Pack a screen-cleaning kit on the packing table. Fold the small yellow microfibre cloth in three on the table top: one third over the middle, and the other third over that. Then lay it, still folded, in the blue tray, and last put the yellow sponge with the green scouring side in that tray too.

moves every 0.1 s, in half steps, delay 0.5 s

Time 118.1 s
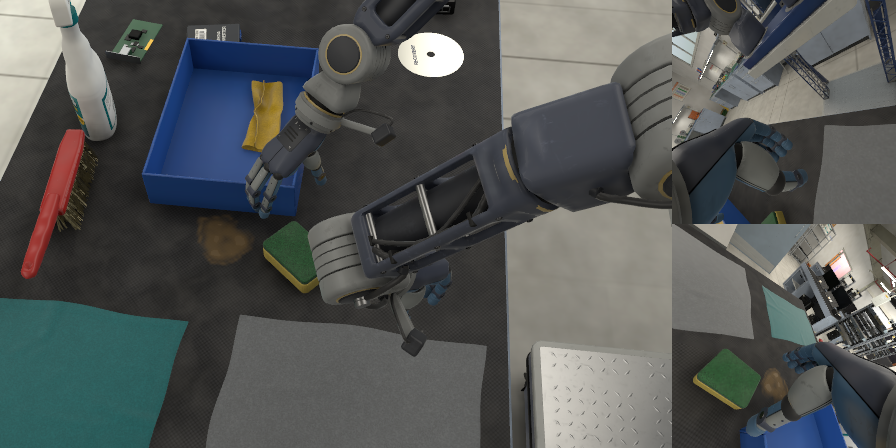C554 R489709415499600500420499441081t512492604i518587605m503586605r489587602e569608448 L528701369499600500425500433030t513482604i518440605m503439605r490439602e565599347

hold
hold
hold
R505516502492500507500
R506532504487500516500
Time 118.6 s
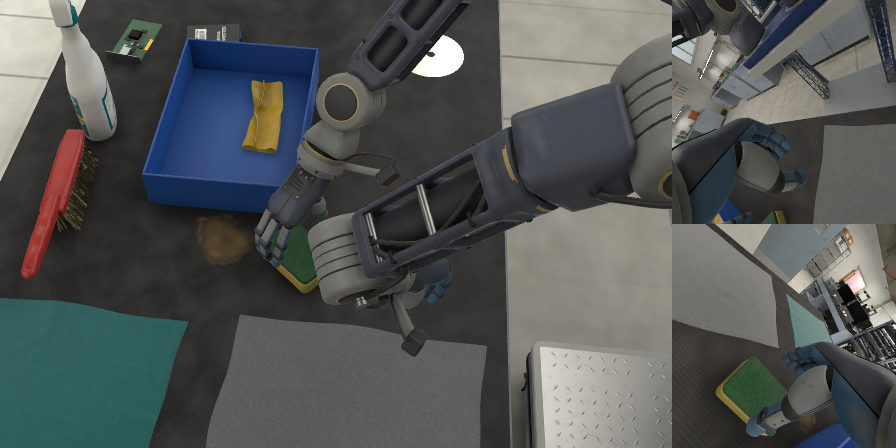C554 R491722408500600500427500432081t512492604i518587605m503586605r489587602e563619448 L528701369499600500425500433030t513482604i518440605m503439605r490439602e565599347

R505538507487500516500
R506538504489500511500
R505534502494500507500
R503524501
R503512501
hold
R502498499
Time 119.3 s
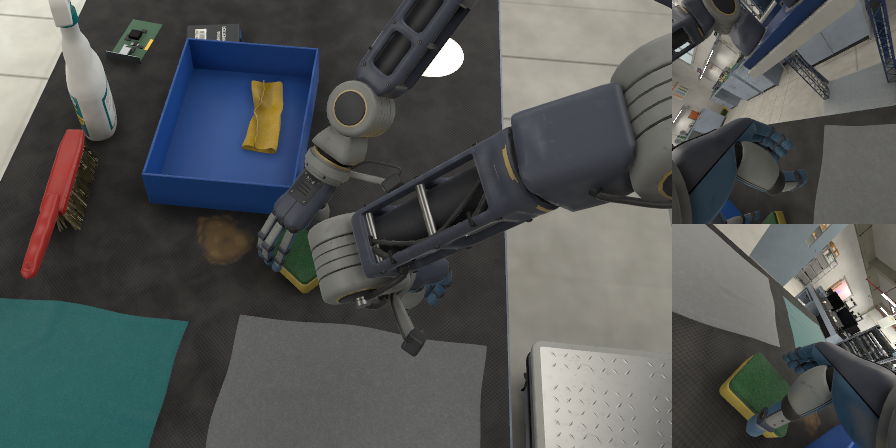C554 R491727408492599493427489432081t512492604i518587605m503586605r489587602e564629460 L528701369499600500425500433030t513482604i518440605m503439605r490439602e565599346

hold
hold
hold
Rt500514501i500487501m500489500r500487500
hold
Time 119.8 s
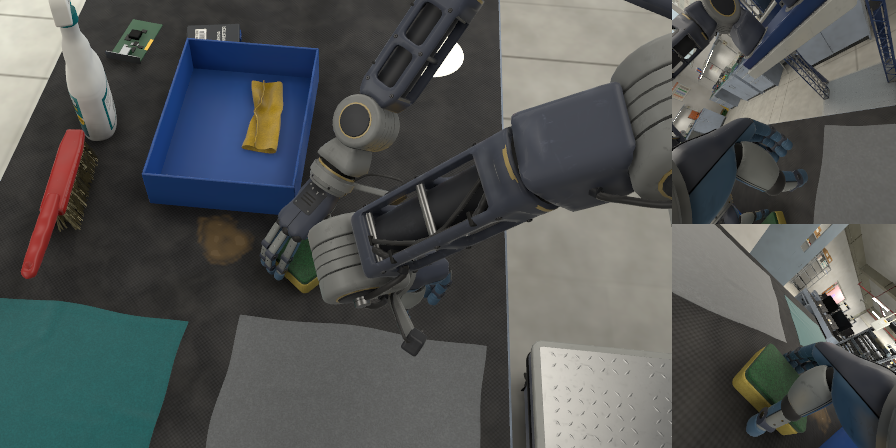C554 R491733409489599490428486433081t512492604i518587605m503586605r489587602e565637465 L528701369499600500425500433030t513482604i518440605m503439605r490439602e565599347

Rt500511500i500489500m500489500r500488500
Rt500508499i500491499m500488499r500489500
Ri500495500m500493500r500496500
Ri500498500m500498500r500495500
Rt500513500i500495500m500497500r500496500
Rt500517499i500492499m500495499r500495500
Ri500492499
Rt500515498i500492499m500494499r500495500
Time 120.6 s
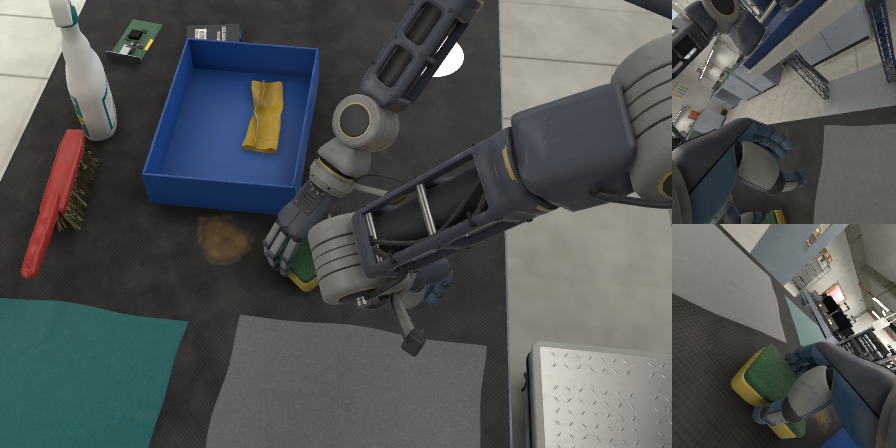C554 R491733409489599490428486433057t513504605i518573606m503573605r489573602e565637465 L528701369499600500425500433030t513482604i518440605m503439605r490439602e565599347

Rt500514498i500492499m500494499r500493500
Rt500514498i500491500m500494500
Rt500512499i500493500m500494500r501494500
Rt500508499i500495500m500496500r501494500
Rt500506499r500494500
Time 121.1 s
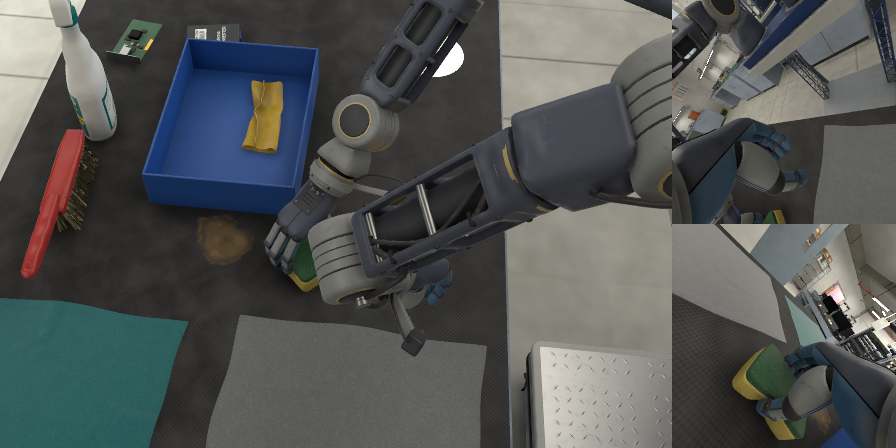C554 R491733409489599490428486433044t513512605i518568605m503569605r489569602e565637465 L528701369499600500425500433030t513482604i518440605m503439605r490439602e565599347

R503488501t499504500i500497500r500494499
R503468501t499504500
R502446499500504500500t499504500i500498500
R502426499500508500500
R499410503500516500500m500498500
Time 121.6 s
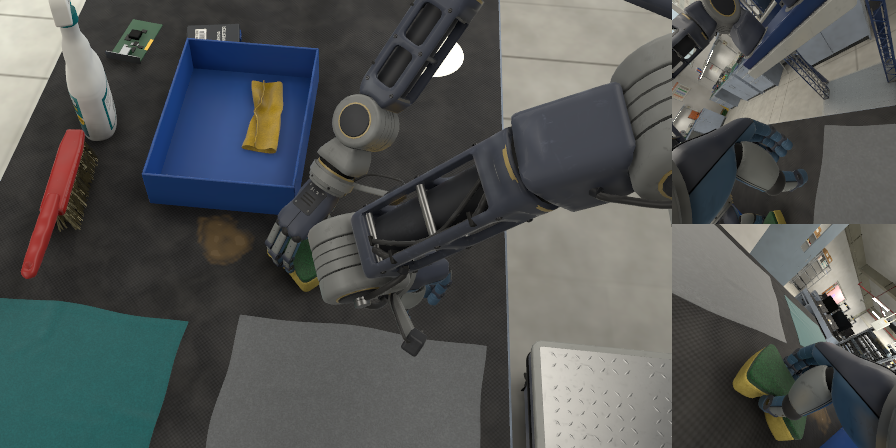C554 R491733409489599490428486433037t513515605i517565605m503564605r490564603e565637465 L528701369499600500425500433030t513482604i518440605m503439605r490439602e565599347

R491402510500528500500t499506500
R476416526500534500500i500498500
R455446551499536498500
R440472567502536499500t500509499i500497499
R434488574502536499500t500514498i500494499m500497499
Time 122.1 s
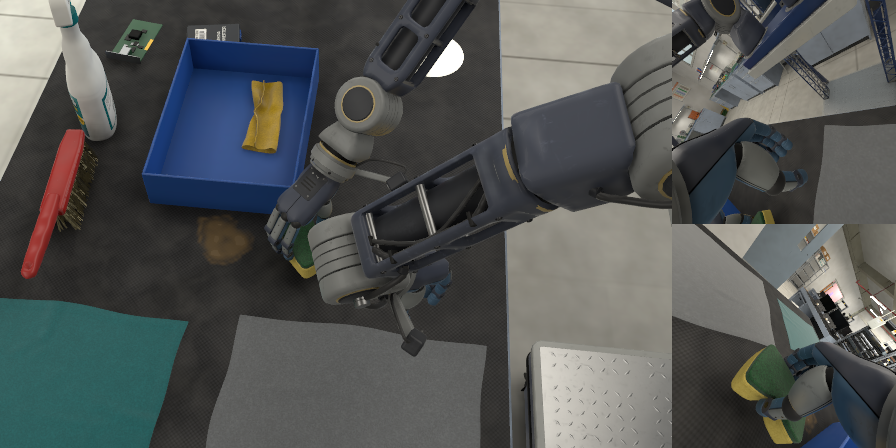C554 R491720409489599491425486436042t513510605i517565606m503564605r489561602e568622463 L528701369499600500425500433030t513482604i518440605m503439605r490439602e565599346

R432496575500536500500t500519497i500492499m500495499
R431498577500536500500
R433498577500536500500t500511498i500495499m500497499e468532433
R432498575501536502500t499508499r500496500e464546426
R431504573501536502500t499506500i500497500
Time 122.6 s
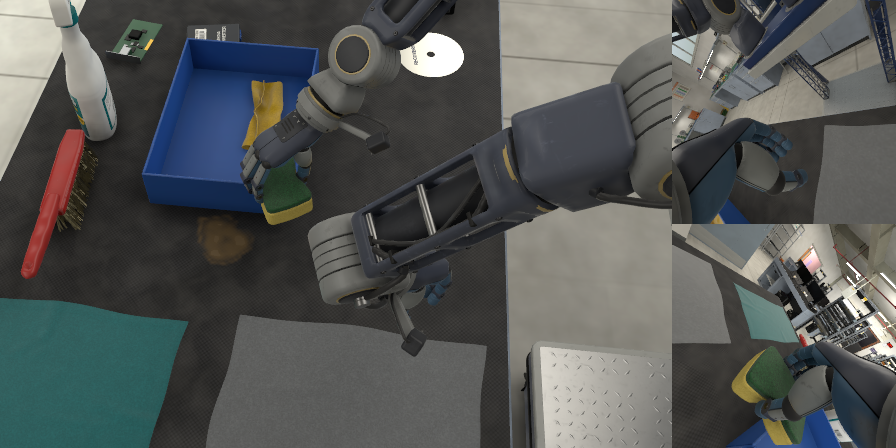C554 R480705421487599495408486463043t513509605i517565605m503564606r489561602e569611452 L528701369499600500425500433030t513482604i518440605m503439605r490439602e565599347

R435518571503534501500t499505500i500498500m500499500
R450544555503526501500t499505499
R471574532t499506499i500498500
R489592517
R498588507t499506500
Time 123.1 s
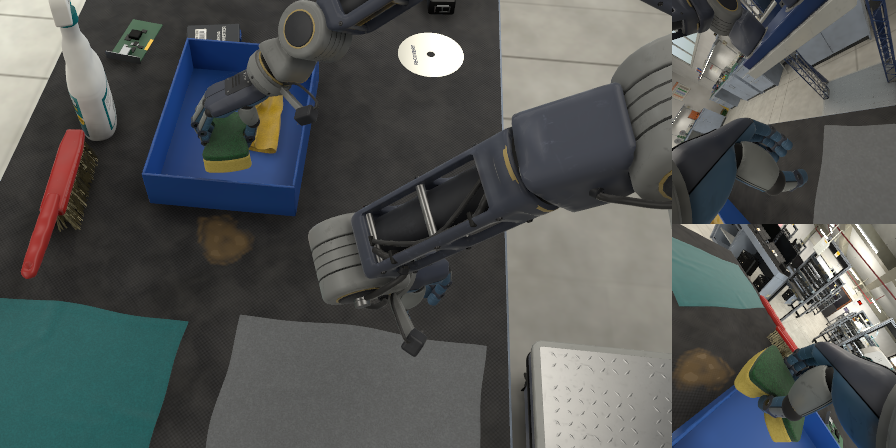C554 R463705440487599498401487493036t514514604i517563605m503562605r489561602e562617439 L528701369499600500425500433030t513482604i518440605m503439605r490439602e565599347

R503570501
R504550500
R503530501i500498500
R503512501
hold
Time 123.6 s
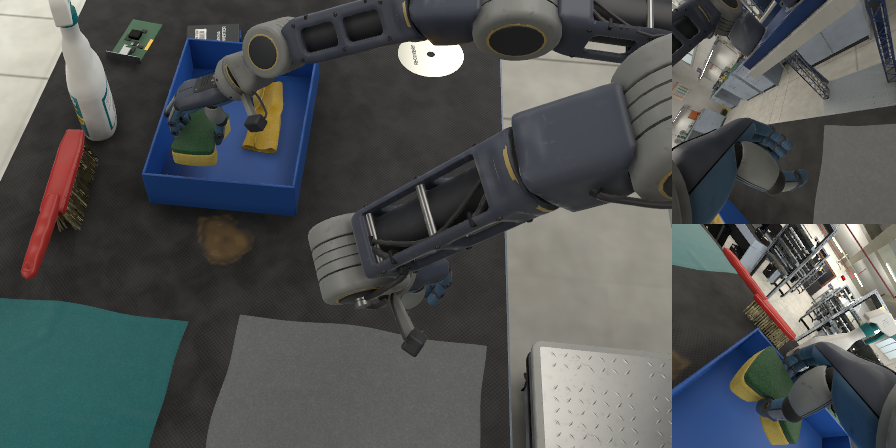C554 R451719453487599501401487511041t513510605i517565606m503563605r489561603e555643433 L528701369499600500425500433030t513482604i518440605m503439605r490439602e565599346

R504500500
hold
Rt499506500i500499500m501500500r500499500
Rt499499500i500506500m500508500r500508501
Rt499491500i500514500m500516500r500518500
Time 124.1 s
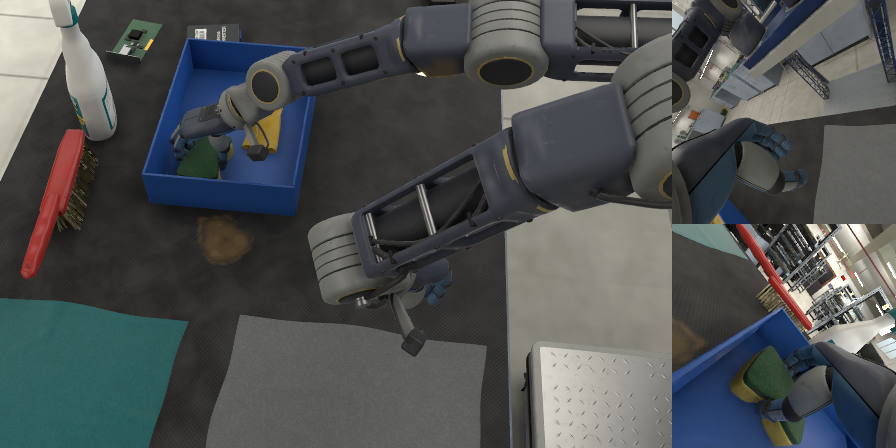C554 R451732453486599502402486511044t513508605i517565606m503563605r489561603e555654435 L528701369499600500425500433030t513482604i518440605m503439605r490439602e565599347

Rt500489500i500515500m500517500r501516500
Rt500491499i500511499m500513499r501516498
Rt500495499i500504499m500505499r501508498
R502486499t500499500m500501500r500503499
R502468499
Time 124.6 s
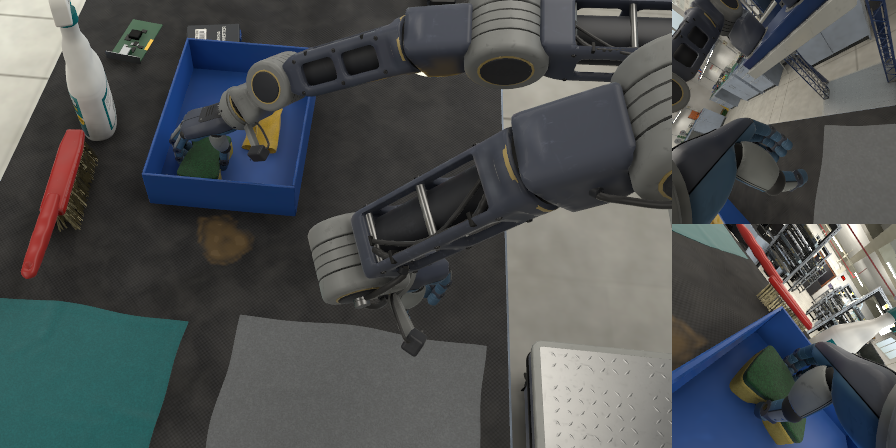C554 R451732453486599502402486511052t513505605i517570606m503569606r489566604e555654435 L528701369499600500425500433030t513482604i518440605m503439605r490439602e565599347

R502448499
R502428499
R504414500
R506404500
R515402499
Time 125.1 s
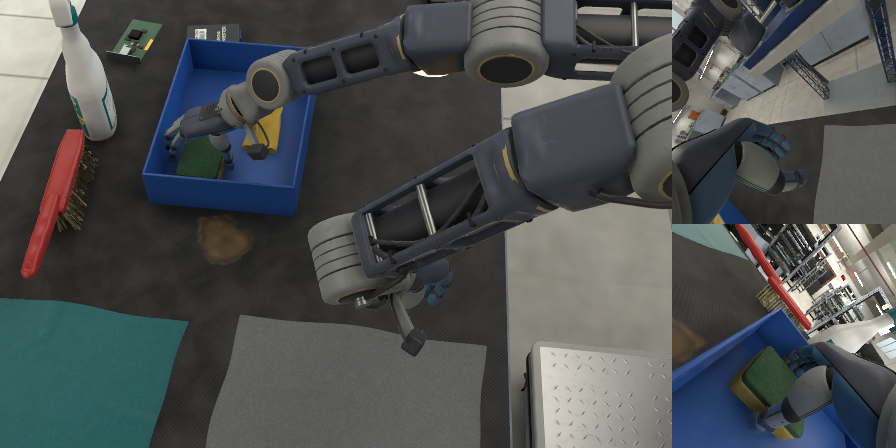C554 R451729453486599502402486511075t513495605i517583605m503583605r490583602e555651434 L528701369499600500425500433030t513482604i518440605m503439605r490439602e565599347

R530406495
R549416494
R563430491e540396493
R566446492
R555460492
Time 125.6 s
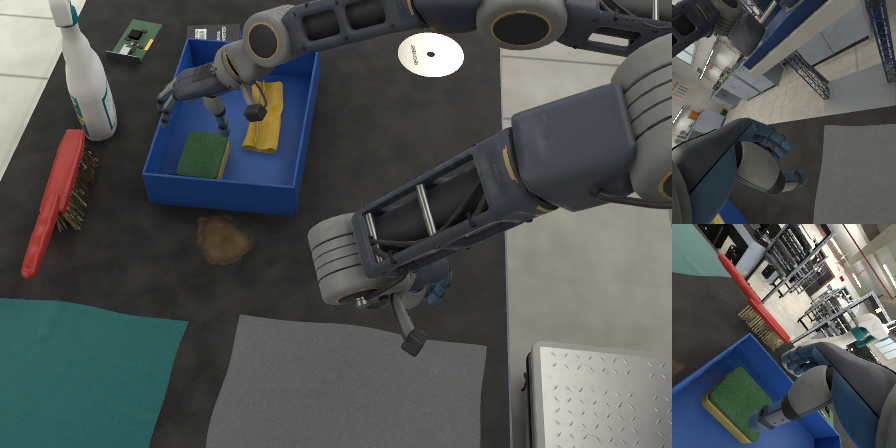C554 R452707453486599502402486511074t513496605i517583605m503583605r490583602e557632432 L528701369499600500425500433030t513482604i518440605m503439605r490439602e565599347

R537474497
R518488497
hold
hold
hold
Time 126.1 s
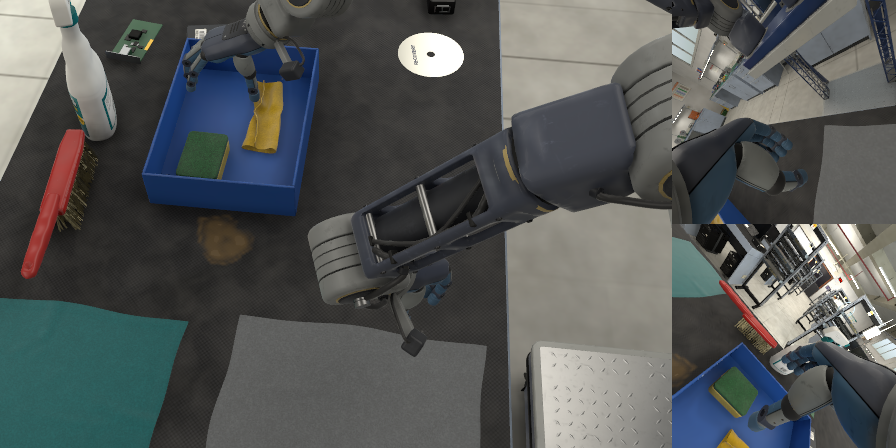C554 R466690451486599502402486511074t513496605i517583605m503583605r490583602e567606432 L528701369499600500425500433030t513482604i518440605m503439605r490439602e565599347

hold
hold
hold
hold
hold
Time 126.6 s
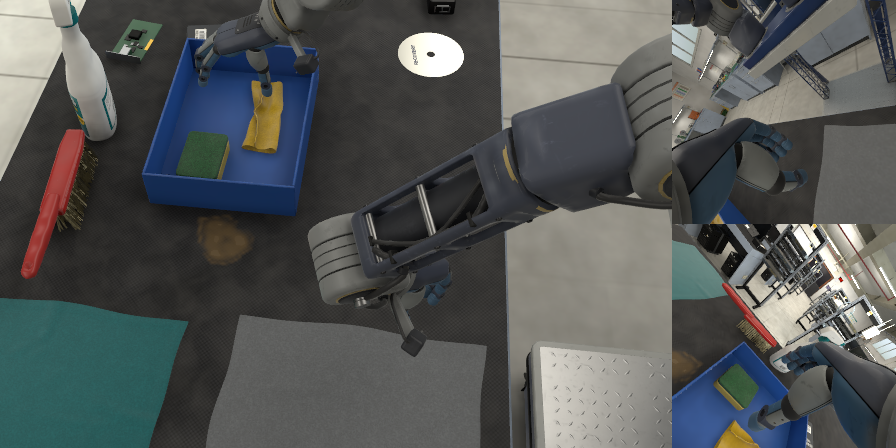C554 R468689450486599502402486511074t513496605i517583605m503583605r490583602e568604433 L528701369499600500425500433030t513482604i518440605m503439605r490439602e565599346

hold
hold
hold
hold
hold
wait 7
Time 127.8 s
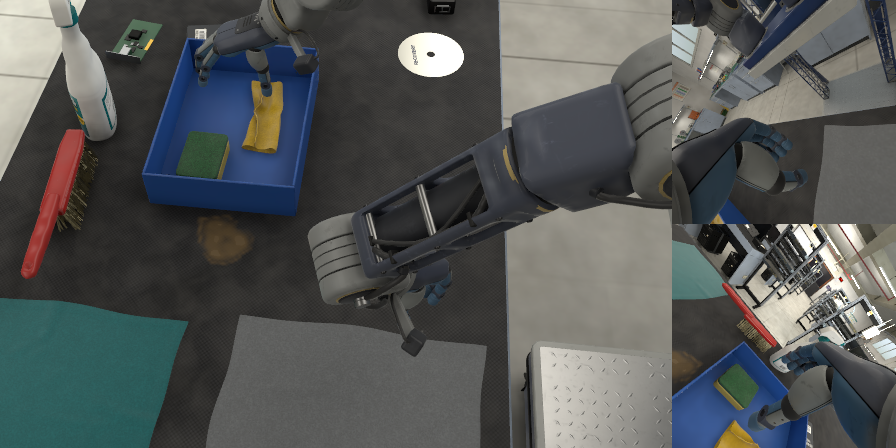C554 R468689450486599502402486511074t513496605i517583605m503583605r490583602e568604432 L528701369499600500425500433030t513482604i518440605m503439605r490439602e565599347

done
